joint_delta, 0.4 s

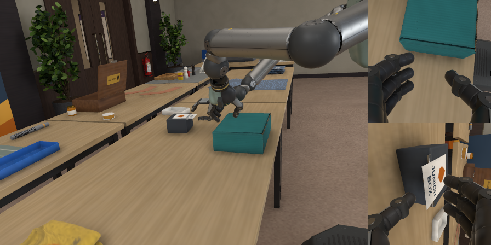R joints 71 27 -114 74 9 -42 103, 788 -133 91, 90 8 -42, 42 3 91, 39, tips 0 -29 145, 23 28 147, 0 27 146, -23 27 147. L joints 67 58 -67 96 -72 15 131, 545 215 193, 4 -57 -82, -100 -7 0, 43, tips 0 31 145, 23 -30 147, 0 -30 147, -23 -30 146. Torso joints 774. Base. Camera 297 1179 480, 38 -88 -30, -92 -37 -9

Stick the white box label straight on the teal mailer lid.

R485467513432491533504500t500500500i500500500m500500500r500500500 L500500500500500500500501t500501500i500500500m500499500r500500500 B500500500
